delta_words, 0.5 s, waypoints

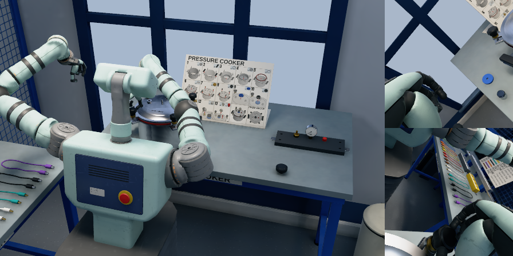R -256 893 1602, -1 100 -1, -83 -1 -55, 19, tips 14 17 90, 14 60 91, 6 37 61. L -474 783 1678, 0 100 0, -32 0 -95, 28, tips 13 -11 91, 13 -67 92, 6 -37 62. Base. Camera 1924, -1 52 85, 100 1 0

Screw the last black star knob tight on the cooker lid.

R right 1 cw 33 close 15t500508499i501491497m500500494 L right 0t501500500i500500500m500500500 B500500500
